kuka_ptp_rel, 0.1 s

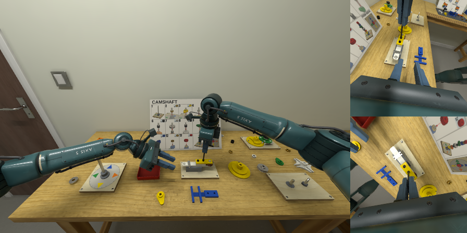R joints 85 31 -77 89 -95 101 -10, 500 -134 958, 0 -1 -100, 92 -39 1, 4. L joints 74 43 -86 101 -58 41 -55, 457 8 925, 0 -85 -53, -100 0 0, 30. Torso joints 356. Base. Camera 120 -1 1313, 89 -1 -46, -1 -100 0

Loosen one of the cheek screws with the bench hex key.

R: PTP_REL {A1 0.16, A2 0.05, A3 -0.13, A4 0.22, A5 -0.05, A6 -0.10, A7 -5.70}
R: GRIP(0.4)
